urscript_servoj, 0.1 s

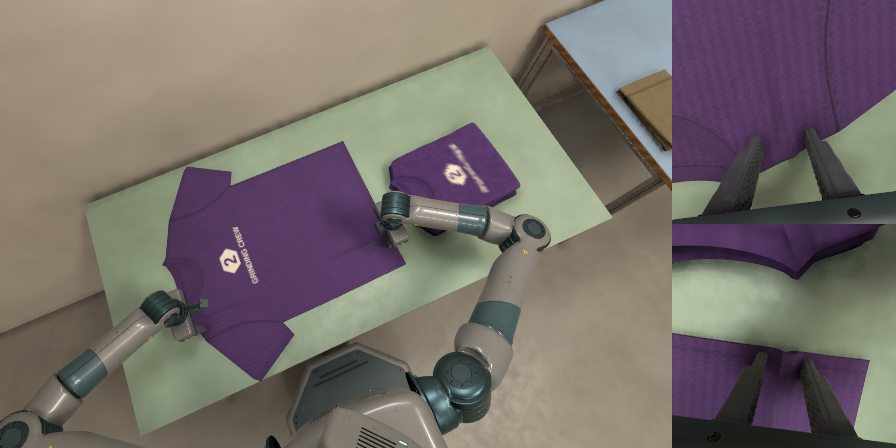R joints 59 57 -63 121 -104 98 -31, 501 -310 15, 0 0 -100, -100 -1 0, 41. L joints 97 59 -113 122 -96 74 -26, 495 316 15, 0 0 -100, -100 -1 0, 49. Torso joints 637. Base. Camera 200 -48 1234, 32 -10 -94, -40 -92 -3
servoj([1.0340, 0.9889, -1.1043, 2.1133, -1.8182, 1.7186, -0.5408]) # right
rq_move(174) # right
servoj([1.6953, 1.0220, -1.9680, 2.1306, -1.6781, 1.2908, -0.4510]) # left
rq_move(157) # left
set_torso([0.637])
set_base([0.000, 0.000, 0.0000])

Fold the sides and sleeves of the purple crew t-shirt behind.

servoj([1.0317, 0.9894, -1.1056, 2.1112, -1.8201, 1.7162, -0.5430]) # right
rq_move(180) # right
servoj([1.6921, 1.0199, -1.9686, 2.1288, -1.6798, 1.2892, -0.4502]) # left
rq_move(176) # left
set_base([0.000, 0.000, -0.0005])
